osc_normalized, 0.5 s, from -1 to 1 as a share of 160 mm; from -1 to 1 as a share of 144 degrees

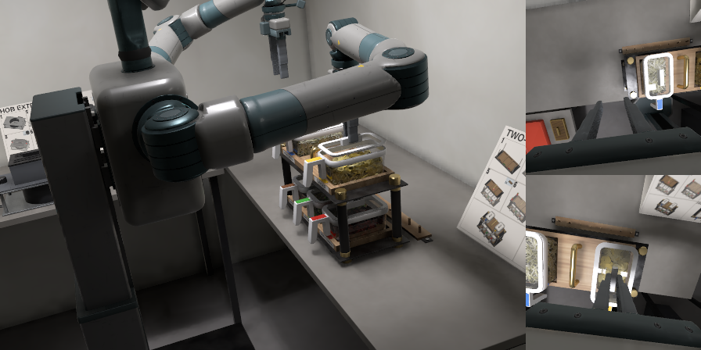R 553 86 302, 0 0 -100, 1 -100 0, 13. L 521 488 400, 0 0 -100, 1 -100 0, 50. Base. Camera -51 -1194 820, 25 89 -39, 94 -32 -12

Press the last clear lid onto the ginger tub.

[-0.004, 0.000, -0.040, 0.000, 0.001, 0.001, 0.98, -0.001, 0.002, 0.000, 0.000, 0.000, 0.000, 0.22, 0.000, 0.000, 0.000]
